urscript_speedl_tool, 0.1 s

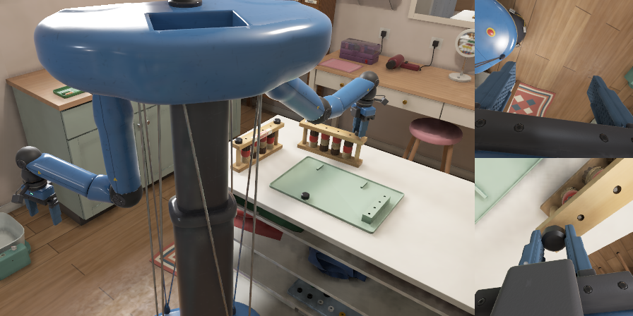R 517 807 1555, 0 100 0, -39 0 92, 30. L -623 904 1103, 0 100 0, -90 0 43, 94. Base. Camera 1768, 1 52 86, 100 -2 0

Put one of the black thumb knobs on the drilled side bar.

speedl(in_tool([-0.036, -0.003, -0.002, 0.00, 0.00, 0.00]), a=5) # right
rq_move(255) # right
speedl(in_tool([0.000, 0.000, 0.000, 0.00, 0.00, 0.00]), a=5) # left
rq_move(0) # left
set_base([0.000, 0.000, 0.00])
